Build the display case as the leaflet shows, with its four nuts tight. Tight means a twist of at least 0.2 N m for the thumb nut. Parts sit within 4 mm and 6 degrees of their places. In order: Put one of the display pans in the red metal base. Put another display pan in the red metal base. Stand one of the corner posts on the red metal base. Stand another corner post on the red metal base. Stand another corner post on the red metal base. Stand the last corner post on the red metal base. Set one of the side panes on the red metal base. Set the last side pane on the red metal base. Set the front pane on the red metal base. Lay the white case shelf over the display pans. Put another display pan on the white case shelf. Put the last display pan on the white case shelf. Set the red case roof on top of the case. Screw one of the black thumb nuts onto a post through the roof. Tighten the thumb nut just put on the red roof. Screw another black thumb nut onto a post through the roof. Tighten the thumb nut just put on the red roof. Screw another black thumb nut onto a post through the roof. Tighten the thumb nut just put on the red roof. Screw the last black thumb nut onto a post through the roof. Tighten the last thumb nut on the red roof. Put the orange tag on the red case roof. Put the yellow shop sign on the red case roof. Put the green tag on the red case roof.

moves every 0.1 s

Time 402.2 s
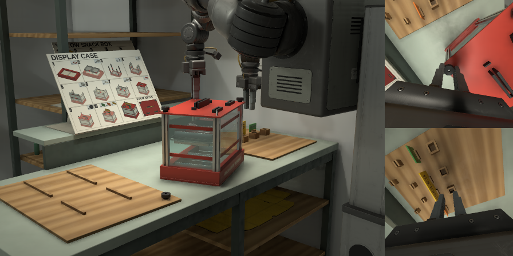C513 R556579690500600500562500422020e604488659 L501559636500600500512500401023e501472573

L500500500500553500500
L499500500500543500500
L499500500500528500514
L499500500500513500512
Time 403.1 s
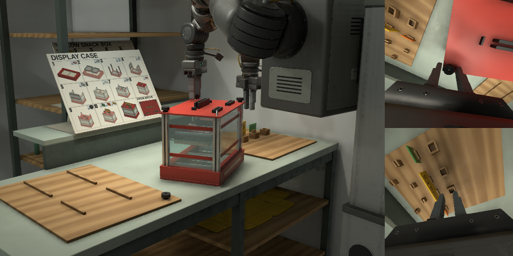C513 R556579690500600500562500422020e604488659 L501559636500600500460500409035e503469573

L501499499500484500500
L500500500500477500500
L500500500500471500500
L500500500500459500500
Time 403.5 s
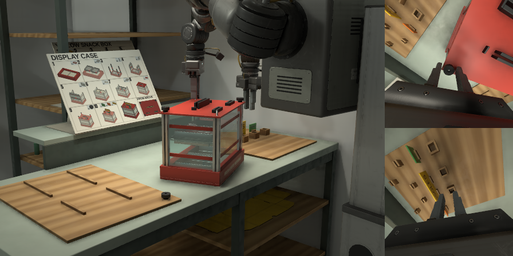C513 R556579690500600500562500422020e604488659 L501559636500600500487500401035e502470573

L500499500500448500500
L500500500500442500500
L500500500500441500500
L499500500500441500500
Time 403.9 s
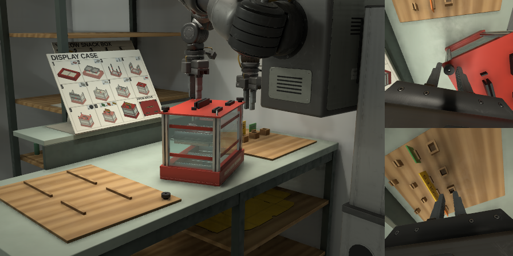C513 R556579690500600500562500422020e604488659 L501559636500600500558500419035e500475574

L499500500500441500500
L500501499500441500500e499506501
L500500499500441500500e500500500
L501499499500441500500e501498500
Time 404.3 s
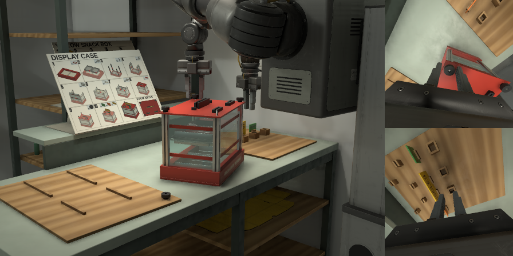C513 R556579690500600500562500422020e604488659 L501559636500600500599500487035e499478574

L501499500500441500500e500500500
L501500499500440500500e500500501
L500500500500440500500e500500501
L500500500500440500500e501500500
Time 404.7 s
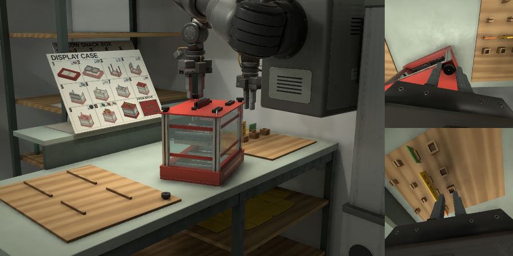C513 R556579690500600500562500422020e604488659 L501559636500600500578500562035e499478574

L500500500500440500500e501500500
L501500499500440500500e501500500
L500499500500440500500e500499500
L500500500500441500500e500499500
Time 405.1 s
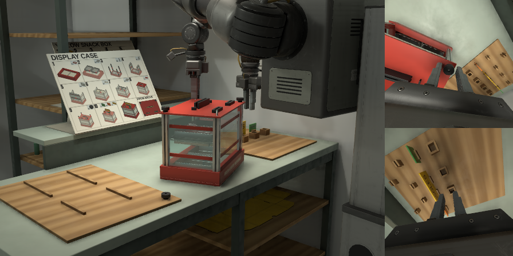C513 R556579690500600500562500422020e604488659 L501559636500600500508500600035e499478574

L499499500500441500500e500499500
L500500499500440500500e500500500
L499499500500440500500e500501500
L499499500500440499500e500500500
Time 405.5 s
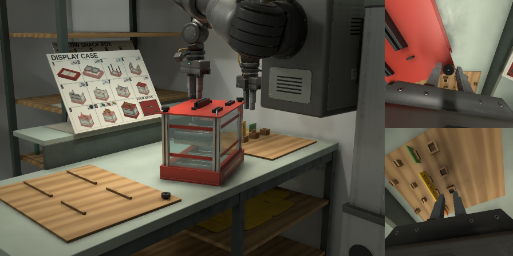C513 R556579690500600500562500422020e604488659 L501559636500600500433499574035e499477574

L500500500500440499500e500500500
L500500499500440500500e500501500
L500500499500441500500e500500500
L500501499500441500500e500501500
